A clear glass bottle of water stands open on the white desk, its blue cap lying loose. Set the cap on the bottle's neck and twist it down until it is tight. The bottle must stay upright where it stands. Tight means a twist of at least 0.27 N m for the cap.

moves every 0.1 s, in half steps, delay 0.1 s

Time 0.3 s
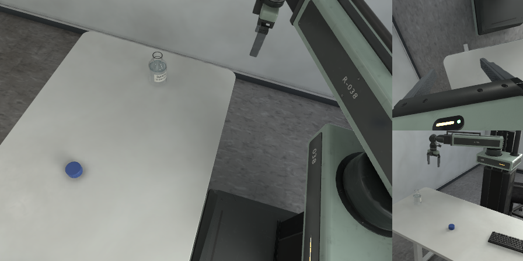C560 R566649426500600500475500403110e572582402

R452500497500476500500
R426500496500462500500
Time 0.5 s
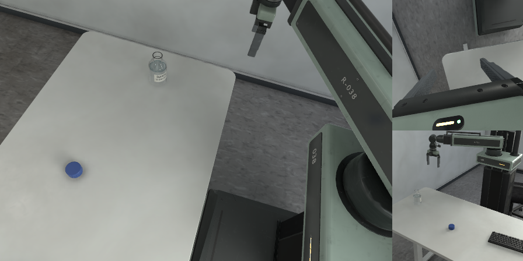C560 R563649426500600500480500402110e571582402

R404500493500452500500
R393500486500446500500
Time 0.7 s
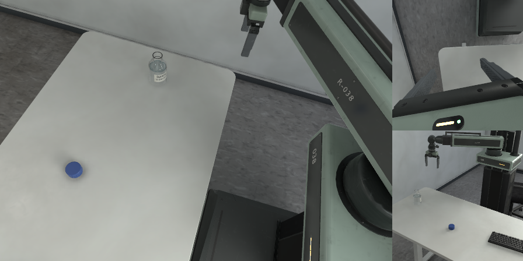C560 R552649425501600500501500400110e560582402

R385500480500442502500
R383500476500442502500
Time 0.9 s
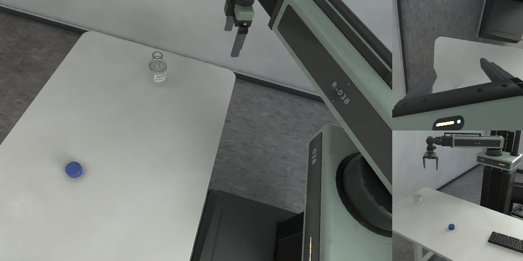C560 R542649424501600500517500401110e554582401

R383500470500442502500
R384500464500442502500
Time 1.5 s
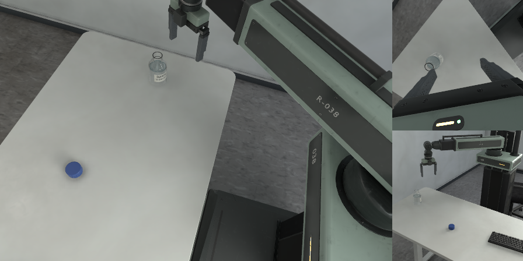C560 R502649410501600500577500437110e517582390

R391500436500442502500
R394500430500442502500
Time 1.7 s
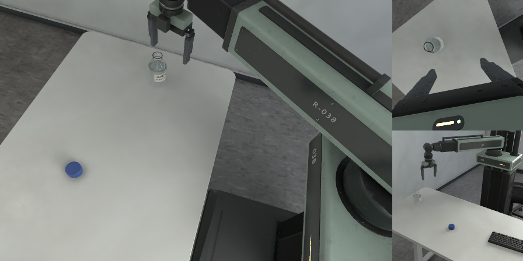C560 R490649403501600500589499455110e507582385

R394500426500442502500
R396500422500442502500
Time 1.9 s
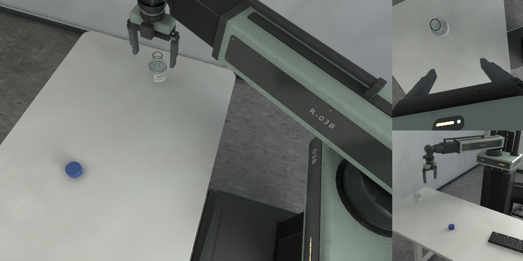C560 R479649395501600500597499476110e497582378

R402500417498442502500
R403500409498442502500
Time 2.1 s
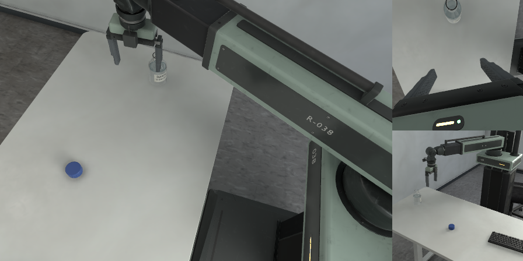C560 R470649388501600501600499492110e492582375

R407500407500442502500
R411500403500442502500
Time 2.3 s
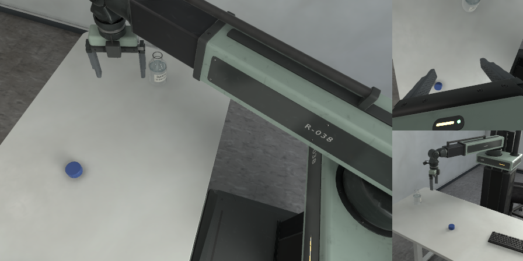C560 R458649375500600501598499520110e479582362

R415500397498442500500
R418500391498442500500
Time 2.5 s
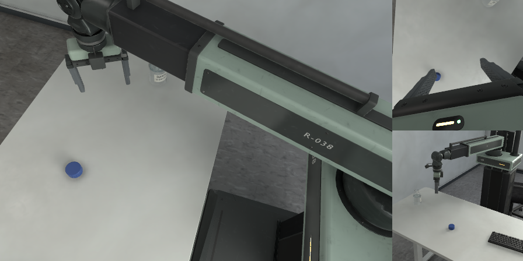C560 R449649364501600501591499541110e471582353

R422500386498442502500
R428500384498442502500
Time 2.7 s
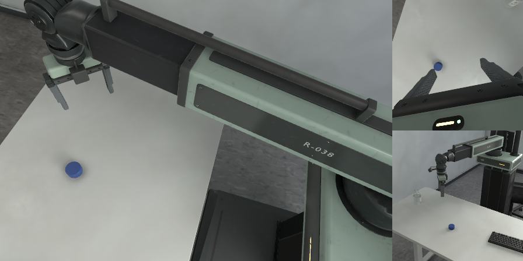C560 R440649352501600500580499560110e463582343

R436500386498446502500
R446500395498450502500
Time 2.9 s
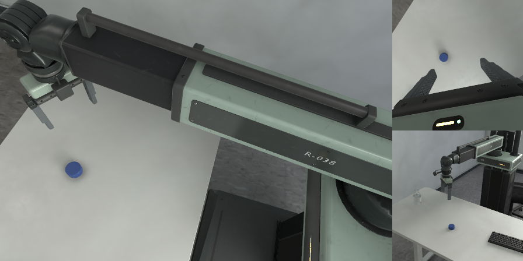C560 R433649340501600500566499575110e457582333

R460500416498460502500
R473500440500474500500
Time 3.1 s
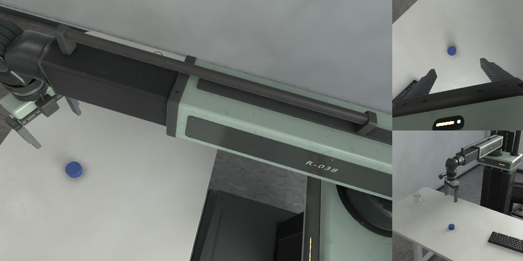C560 R429649332500600500555499583110e454582328

R486500467500486500500
R495500488
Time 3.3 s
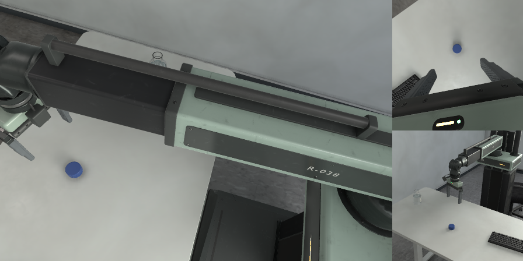C560 R427649326501600501548499588110e451582322

hold
hold
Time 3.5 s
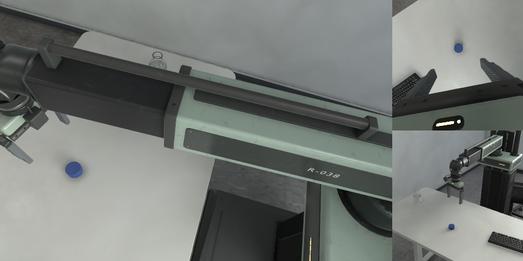C560 R427649326500600501547499588110e451582320

hold
R500502500
R500510500e502512502
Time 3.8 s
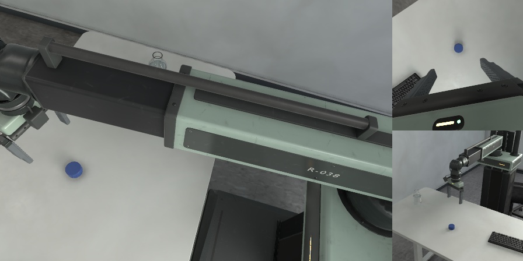C560 R427649326500600500548499588110e451582321

R500522500e502522502
R500534500e502534502
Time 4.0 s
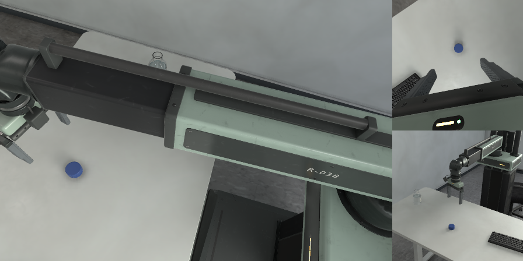C560 R427650326500600500548500588110e451583321

R500544500e502540502
R500552500e502544502
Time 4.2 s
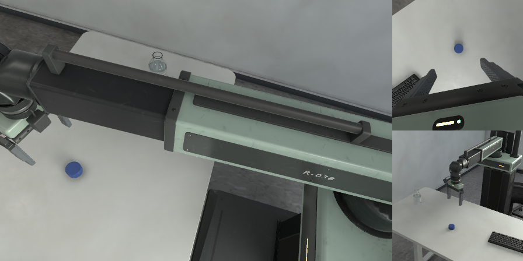C560 R427654326500600500548500588110e451587321

R500558500e502544502
R500558500e502544502
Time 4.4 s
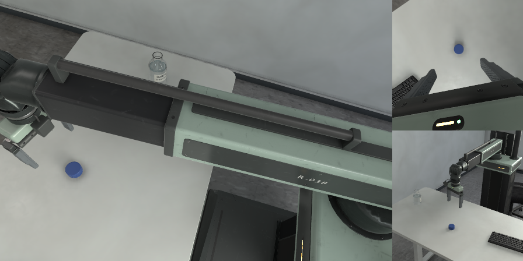C560 R427660326500600500548500588110e451594321

R500556500e502544500
R500558500e502544500
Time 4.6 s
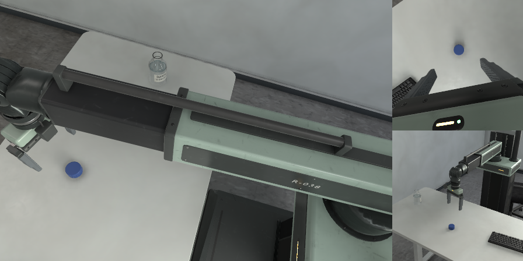C560 R427664326500600500548500588110e451597321

R500558500e502544500
R500556500e502544500
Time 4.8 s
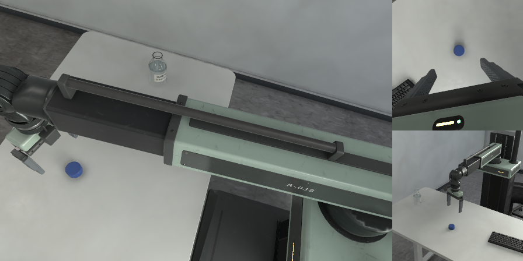C560 R427670326500600500548500588110e451604321

R500558500e502544502
R500556500e502544502
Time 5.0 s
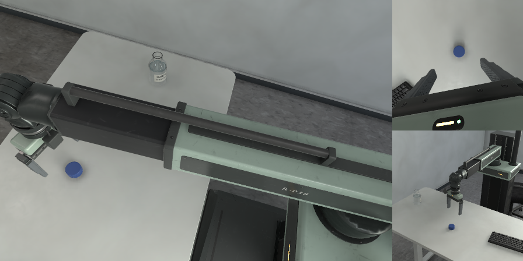C560 R427675326500600500548500588110e451609321

R500558500e502544500
R500558500e502544500
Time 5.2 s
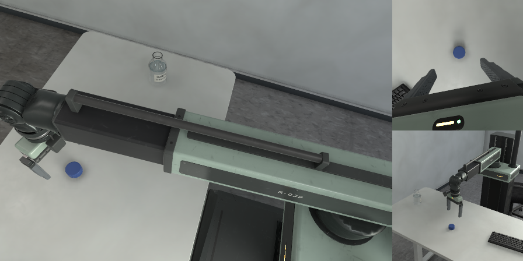C560 R427679326500600500548500588110e451612321

R500556500e502544500
R500556500e502544500
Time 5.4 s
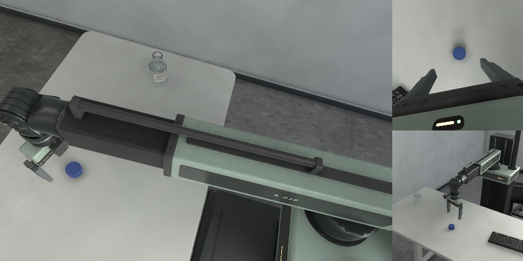C560 R427684326500600500548500588110e451617321

R500556500e502544500
R500554500e502544500
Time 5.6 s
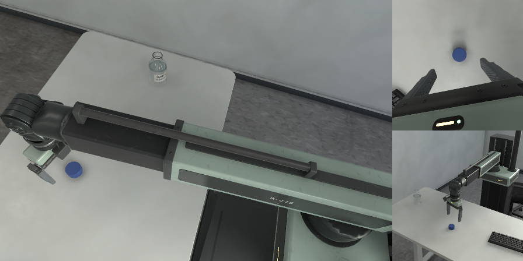C560 R427690326500600500548500588110e451624321

R500548500e502544500
R500536500e502536500
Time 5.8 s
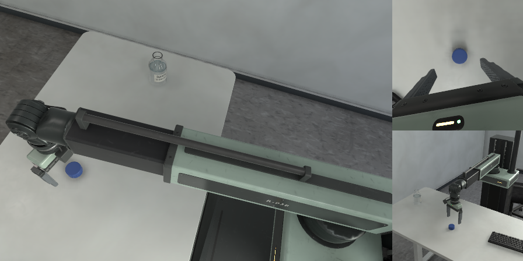C560 R427694326500600500548500588110e451627321

R500520500e502520500
hold
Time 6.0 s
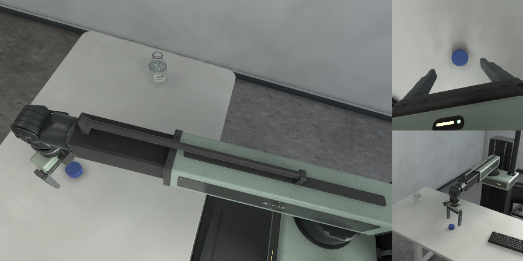C560 R427699326500600500548500588110e451632321

hold
R498498506500500500470
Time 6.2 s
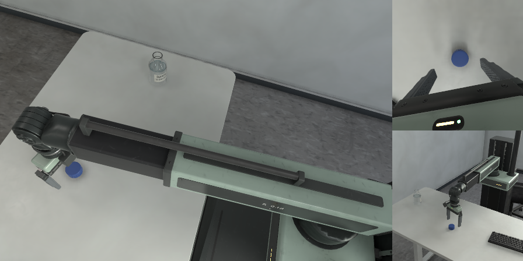C560 R427699326500600500548500588110e451632321

R495498514500502500500
R493500518
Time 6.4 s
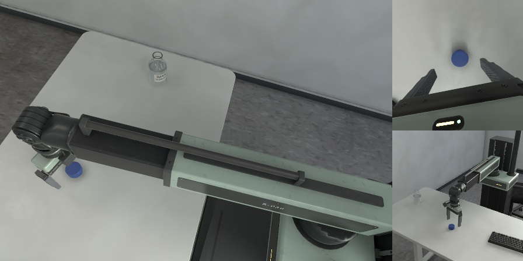C560 R426699326500600500548499588110e451632321

R493500516500502500500
hold
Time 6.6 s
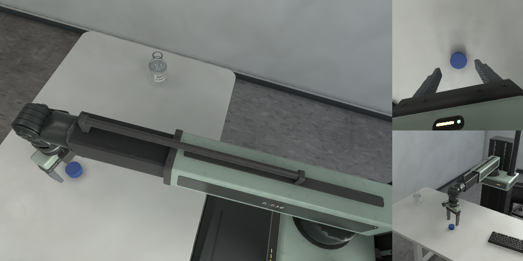C560 R426699328500600500548500587080e450632323

hold
R500498500
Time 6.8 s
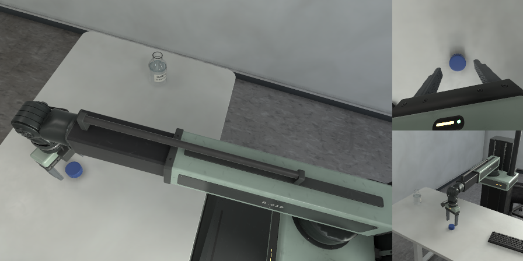C560 R425699329500600500549500587080e449632324

hold
hold
hold
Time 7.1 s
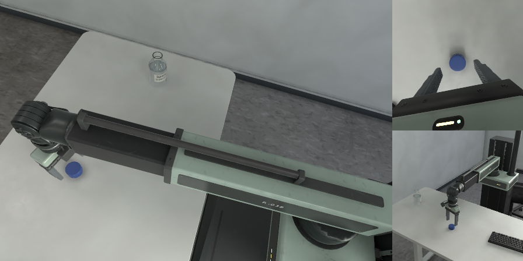C560 R425699329500600500549500587080e449632324

R500504500
R500518500e502518500
R500536500e502534502
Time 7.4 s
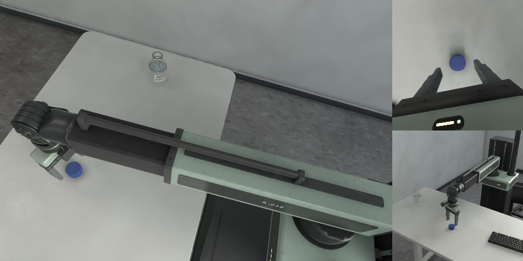C560 R425699329500600500549500587080e449632324

R500546500e502544500
R500546500e502546500
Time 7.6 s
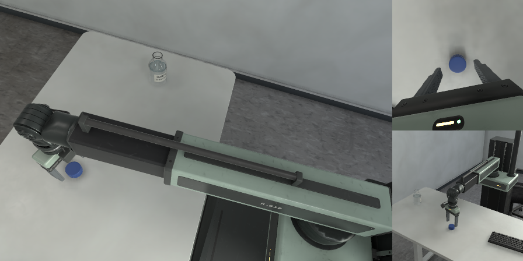C560 R425704329500600500549500587080e449638324

R500540500e502540500
R500524500e502524500
